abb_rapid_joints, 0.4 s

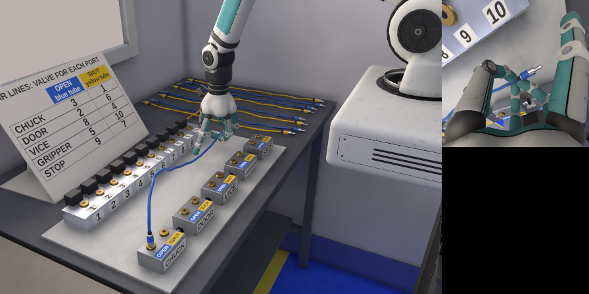R joints 17 50 102 0 27 155, 557 -156 908, 1 0 -100, -99 -13 0, 4, tips 0 -9 133, 100 -33 139, 6 8 133, -6 8 133, -97 -32 142. Torso joints 840. Base. Camera 56 757 1442, 42 -77 -47, -88 -47 -1
MoveAbsJ [17.5,50.5,102.2,0.1,26.9,154.8], vmax, fine, tool0;
g_MoveTo 3.5;
Set_thumb [0.0,-9.0,133.0];
Set_index [99.8,-32.7,139.4];
Set_middle [5.8,8.0,133.0];
Set_ring [-6.2,8.3,132.9];
Set_little [-97.3,-31.8,141.7];
Set_torso [840.2];
Set_base [0.0,0.0,0.0];

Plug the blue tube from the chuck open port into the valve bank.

MoveAbsJ [12.4,43.2,104.9,0.2,31.3,146.0], vmax, fine, tool0;
g_MoveTo 0.0;
Set_thumb [0.0,-3.2,128.9];
Set_index [91.9,-30.4,143.9];
Set_middle [3.1,4.2,129.4];
Set_ring [-2.7,3.7,129.4];
Set_little [-99.8,-32.8,139.7];
Set_base [0.0,-0.1,0.0];
